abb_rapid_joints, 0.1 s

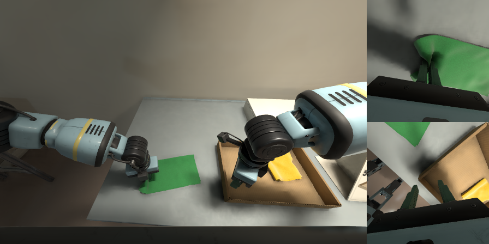R joints 135 40 -125 136 91 -64 29, 329 -173 153, 0 0 -100, 86 -50 0, 50. L joints 110 33 -123 116 -105 61 -81, 381 152 16, 0 1 -100, 21 -98 -1, 5. Torso joints 459. Base. Head 0 46. Camera 161 0 577, 70 0 -72, 0 -100 0
T_ROB_R: MoveAbsJ [135.2,40.4,-125.4,135.8,90.9,-63.8,29.4], vmax, fine, tool0;
T_ROB_R: g_MoveTo 49.8;
T_ROB_L: MoveAbsJ [110.1,32.9,-122.9,115.7,-105.5,61.3,-81.2], vmax, fine, tool0;
T_ROB_L: g_MoveTo 5.5;
Set_torso [458.9];
Set_base [0.0,0.0,0.0];
Set_head [-0.1,45.7];

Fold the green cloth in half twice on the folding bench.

T_ROB_R: MoveAbsJ [135.3,40.4,-125.4,135.9,90.9,-63.8,29.5], vmax, fine, tool0;
T_ROB_L: MoveAbsJ [111.7,32.2,-122.0,116.6,-103.6,63.4,-81.2], vmax, fine, tool0;
T_ROB_L: g_MoveTo 0.4;
Set_base [0.0,0.1,0.0];
